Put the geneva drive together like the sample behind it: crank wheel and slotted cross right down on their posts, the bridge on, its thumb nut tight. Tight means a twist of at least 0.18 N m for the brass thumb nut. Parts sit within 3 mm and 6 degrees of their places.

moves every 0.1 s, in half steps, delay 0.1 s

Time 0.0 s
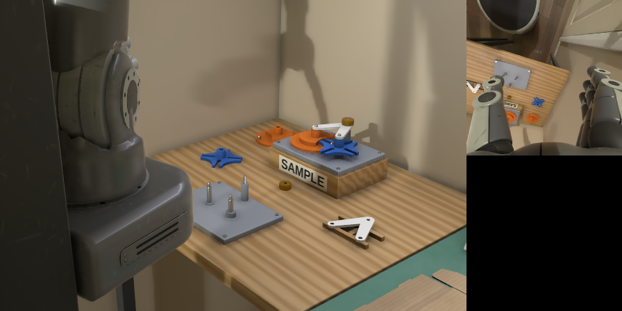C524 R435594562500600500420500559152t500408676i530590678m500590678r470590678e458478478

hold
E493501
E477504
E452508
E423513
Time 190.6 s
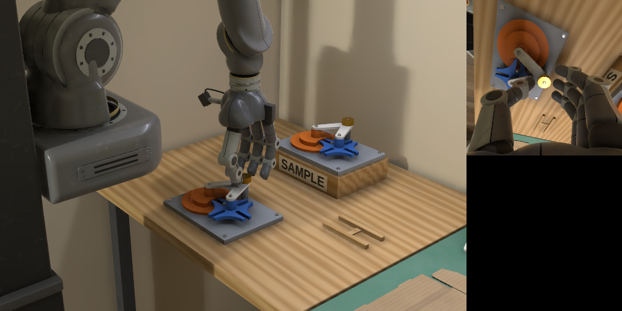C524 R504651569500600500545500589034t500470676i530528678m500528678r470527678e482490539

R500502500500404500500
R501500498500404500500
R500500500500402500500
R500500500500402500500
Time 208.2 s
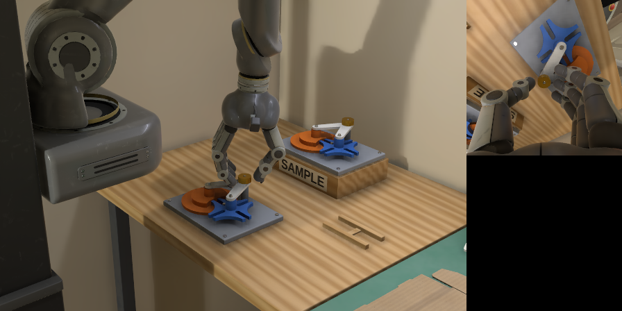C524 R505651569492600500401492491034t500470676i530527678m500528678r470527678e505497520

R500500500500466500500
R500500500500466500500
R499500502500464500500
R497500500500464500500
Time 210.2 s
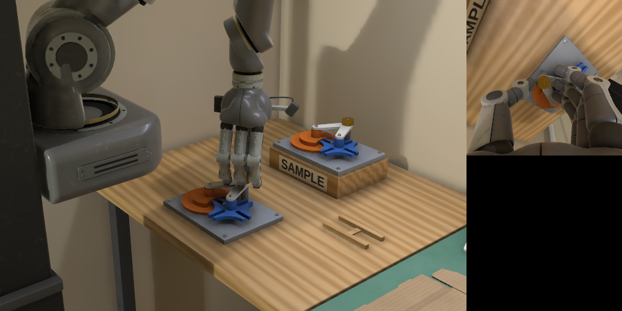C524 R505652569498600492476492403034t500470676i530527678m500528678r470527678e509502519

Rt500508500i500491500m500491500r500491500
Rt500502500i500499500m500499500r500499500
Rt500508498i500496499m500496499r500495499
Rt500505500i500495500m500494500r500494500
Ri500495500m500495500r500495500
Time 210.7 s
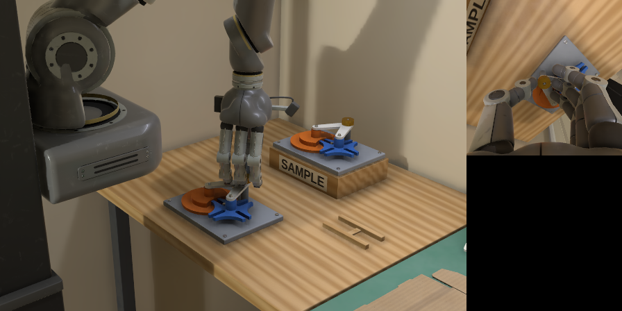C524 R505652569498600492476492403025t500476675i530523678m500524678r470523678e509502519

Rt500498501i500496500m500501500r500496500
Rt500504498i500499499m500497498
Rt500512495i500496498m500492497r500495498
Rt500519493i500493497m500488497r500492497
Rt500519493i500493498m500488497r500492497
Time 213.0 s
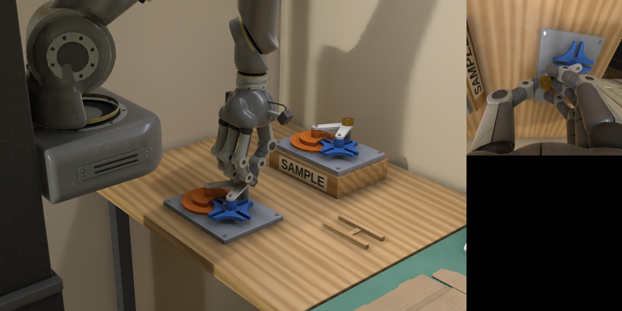C524 R505652570494600495423492437021t500480675i530511675m500524679r470510675e507500519

R497500498500538500500
R497500498500536500500
R496500499500536500500
R496500499500536500500
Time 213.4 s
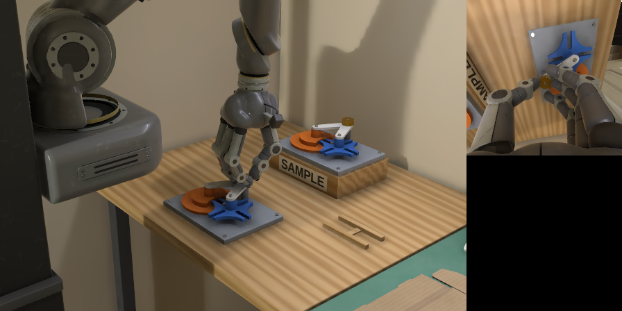C524 R505652569493600497408492461021t500480675i530511675m500524679r470510675e506499520

R496500499500536500500
R496500499500536500500
R496500499500536500500
R496500499500536500500t500514495i500499500
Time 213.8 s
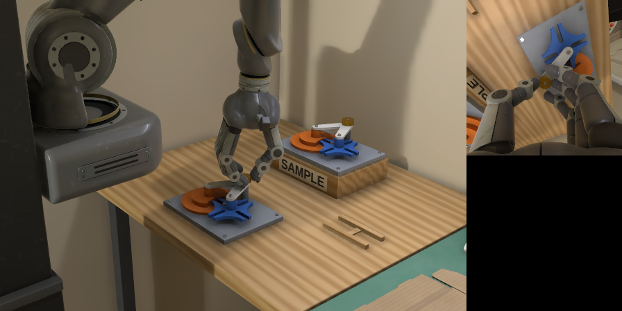C524 R505652569492600499401492488021t500479675i530511675m500523679r470510675e505497520

R496500502500536500500
R496500502500536500500
R494500501500536500500
R494500501500536500500
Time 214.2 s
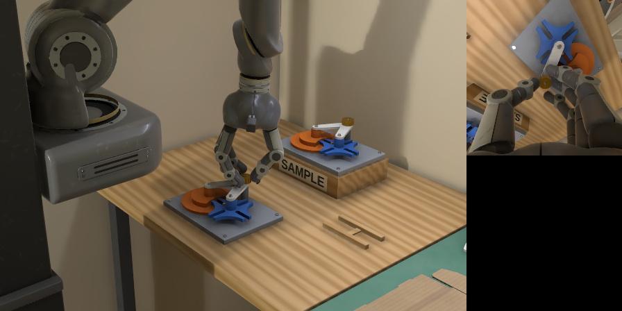C524 R505652569492600501401492515021t500479675i530510675m500523679r470510675e502496522

R496502502500536500500
R496502502500536500500t500513495i500501500
R496500502500536500500
R496500502501536498500
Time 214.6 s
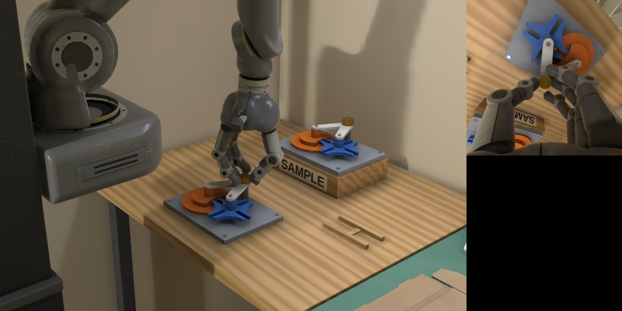C524 R505652569493600503410492542021t500479675i530511675m500523679r470510675e500495523

R498502503501536498500
R498502503500536500500
R498500503500536500500
R498500503500534500500
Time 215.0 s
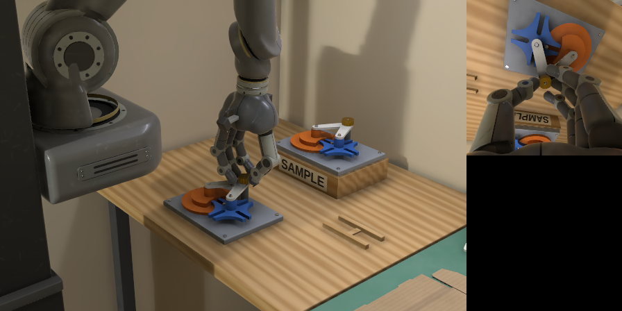C524 R505652569494600505425492565020t500479675i530511675m500523679r470510675e497493525

R498500503500528500500
R499500504500520500500
R499500504501512498500
hold
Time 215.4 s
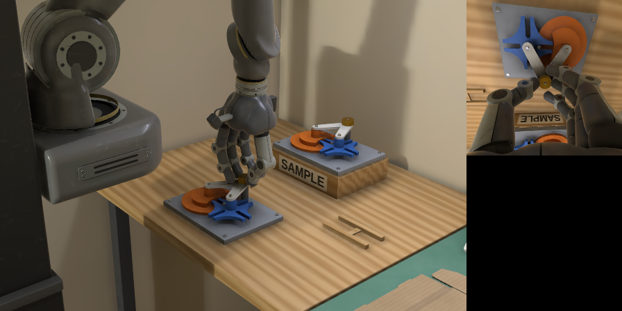C524 R505652569495600506438492578021t500479675i530511675m500523679r470510675e496493526

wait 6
Rt500510496m500489496
Rt500504499m500496499
Rt500499500i500501500m500501500
Rt500498500i500502500m500502500r500502500
Rt500497500i500504500m500503500r500504500
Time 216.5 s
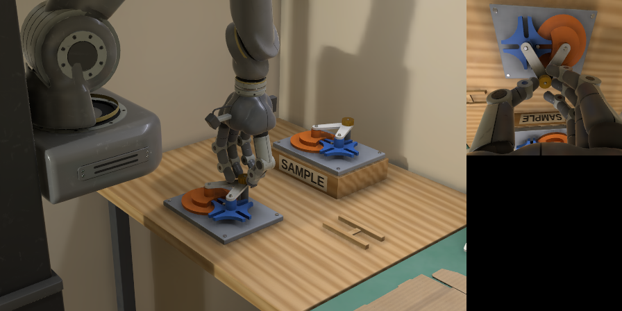C524 R505652569496600506439492579023t500478676i530512675m500524679r470510675e495492527

Rt500497500i500505500m500504500r500505500
R499500502t500493500i500511502m500505500r500513502
Rt500492500i500511502m500501500r500513502
Rt500495500i500509502m500500499
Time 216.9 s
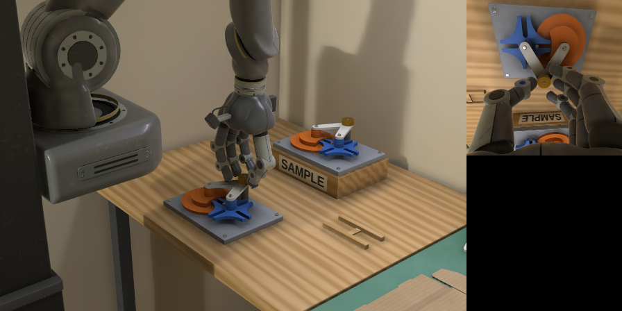C524 R505652570496600506439492579034t500471676i530522677m500529679r470521677e495492527

Rt500499500i500506501r500506501
hold
hold
R500498500500484500500
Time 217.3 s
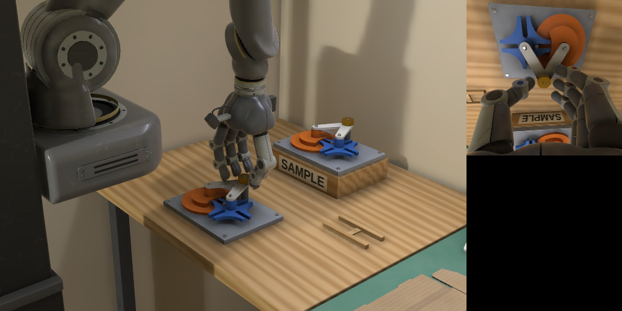C524 R505652570496600506439492579035t500470676i530527678m500528678r470527678e495492527

R500496500500468500500
R500498500499464502500
R500500500499464502500
R502500501500464500500
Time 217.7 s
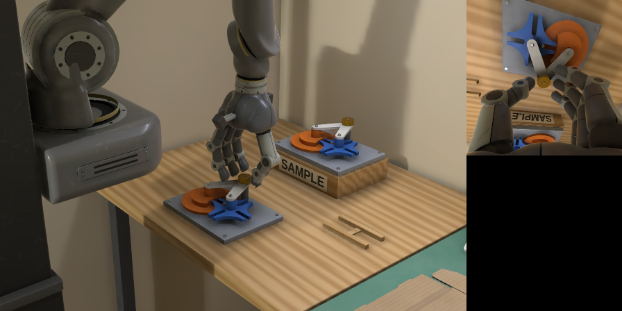C524 R504651569494600505423492563035t500470676i530527678m500528678r470527678e497493525

R500500500500466500500
R500500500500466500500
R502500501500464500500
R500500500500464500500
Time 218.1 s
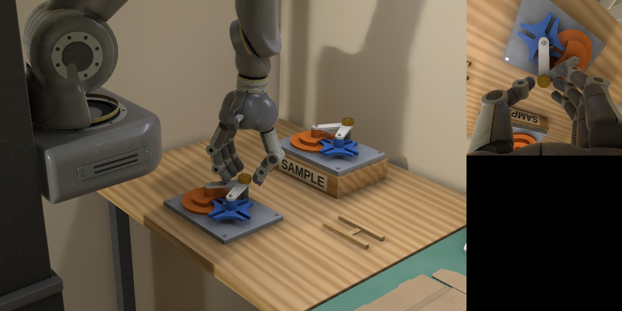C524 R505651570493600503407492536035t500470676i530527678m500528678r470527678e501495522

R500500500500466500500
R500500500500466500500
R502500501500464500500
R501500498500464500500
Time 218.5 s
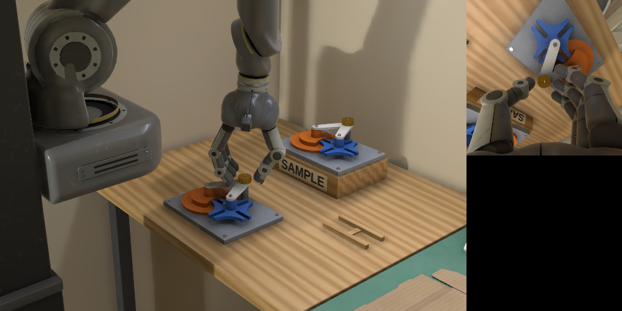C524 R505651569492600500401492509035t500470676i530527678m500528678r470527678e503496521

R500500500500466500500
R500500500500466500500
R499500502500464500500
R500500500500464500500
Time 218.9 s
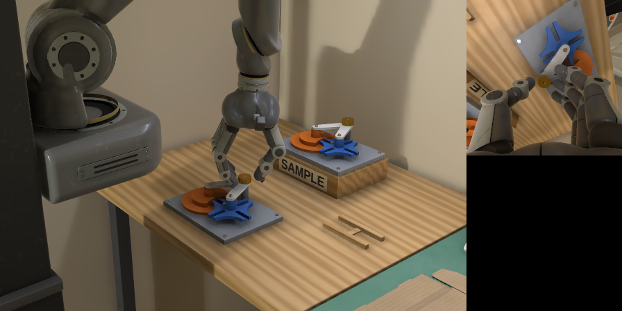C524 R505651569492600498402492481035t500470676i530527678m500528678r470527678e505498520

R500500500500466500500
R499500502500466500500
R499500502500464500500
R499500502500464500500
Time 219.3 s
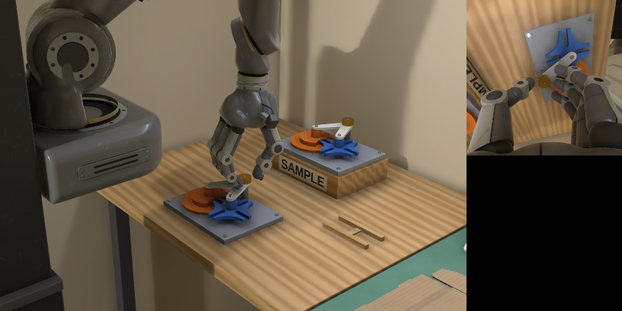C524 R504651570493600497409492458035t500470676i530527678m500528678r470527678e506499519

R500500500500466500500
R500500500500466500500
R500500500500464500500
R500500500500464500500
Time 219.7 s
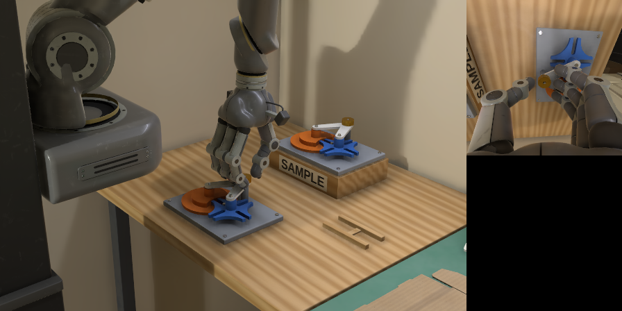C524 R505651569494600495427492432035t500470676i530527678m500528678r470527678e508500519

R500500500500466500500
R500500500500466500500
R498500499500464500500
R498500499500464500500
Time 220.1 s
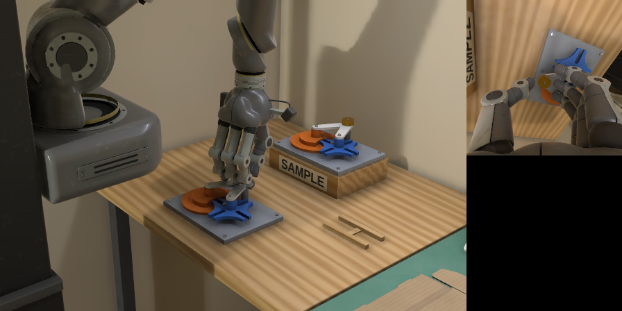C524 R505651569496600493448492415035t500470676i530527678m500528678r470527678e509501518

R500500500500466500500
R500500500500466500500
R499500502500468500500
R500502500500480500500
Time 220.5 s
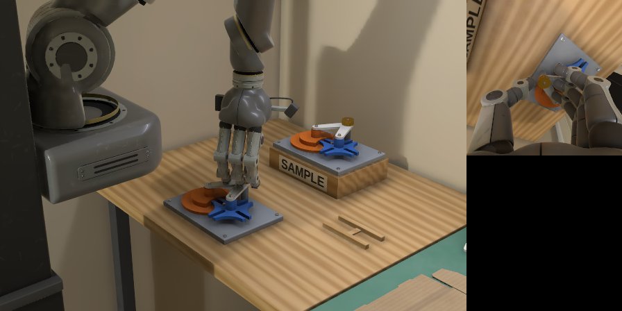C524 R505651570498600492473492404035t500470676i530527678m500528678r470527678e509502518

hold
R500502500
R498502499500500500500
hold
